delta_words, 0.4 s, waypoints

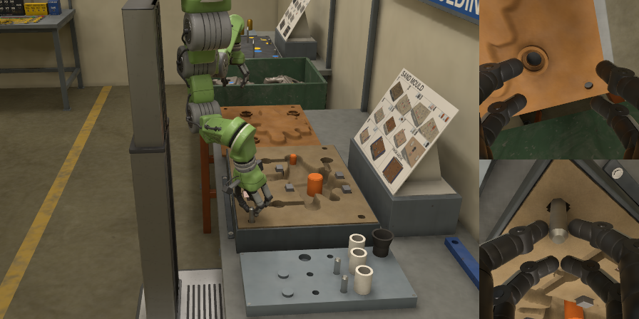R 46 764 1278, 19 96 19, -70 0 71, 16, tips 18 -16 145, 18 16 146, -18 9 143, -18 -8 144. L -25 696 2222, 0 100 0, -97 0 25, 63, tips 18 39 147, 18 -39 147, -18 -39 147, -18 39 147. Base. Camera 891, 0 43 90, 100 0 0

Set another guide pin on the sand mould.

R right 8 up 34 near 9 cw 4 open 11t500495501i500505501m500512503r500487503 L right 0 tipaway 0t500499500i500500500m500500500r500500500 B500500500
